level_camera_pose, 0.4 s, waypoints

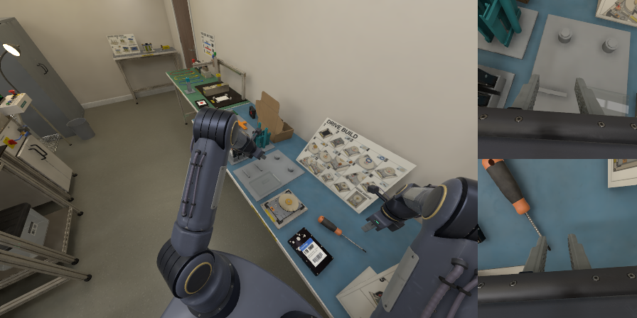R 512 635 249, -1 100 3, 91 0 42, 29. L 117 609 631, 49 77 42, 65 0 -76, 50. Camera 736, 0 72 70, 100 0 0
R628659312499600503591500542029 L529652408549577542565500424050

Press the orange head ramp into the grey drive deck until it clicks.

R648659303500600503600500498029
